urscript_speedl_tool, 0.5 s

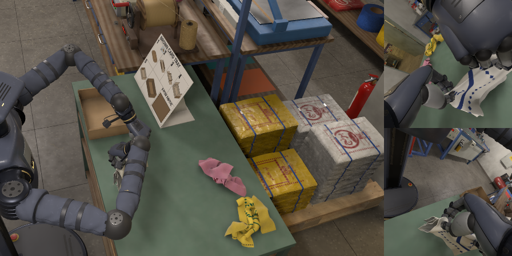R -160 1279 998, 2 100 4, -83 -1 55, 1, tips 16 36 125, 23 53 125, 7 51 127, -10 43 56, -22 42 51. L -85 1280 1107, 3 100 8, -82 -2 57, 0, tips 14 -36 125, 25 -52 125, 6 -50 126, -10 -43 56, -22 -42 51. Base. Camera 2270, 8 72 69, 99 -11 0

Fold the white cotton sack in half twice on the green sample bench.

speedl(in_tool([0.005, -0.174, 0.095, 0.00, -0.01, 0.00]), a=5) # right
rq_move(255) # right
set_thumb([0.000, 0.000, 0.000]) # right
set_index([0.000, 0.000, 0.000]) # right
set_middle([0.000, 0.000, 0.000]) # right
set_ring([0.000, 0.000, 0.000]) # right
set_little([0.000, 0.000, 0.000]) # right
speedl(in_tool([0.006, -0.174, 0.095, 0.01, -0.01, -0.01]), a=5) # left
rq_move(255) # left
set_thumb([0.000, 0.000, 0.000]) # left
set_index([0.000, 0.000, 0.000]) # left
set_middle([0.000, 0.000, 0.000]) # left
set_ring([0.000, 0.000, 0.000]) # left
set_little([0.000, 0.000, 0.000]) # left
set_base([0.000, 0.000, 0.000])
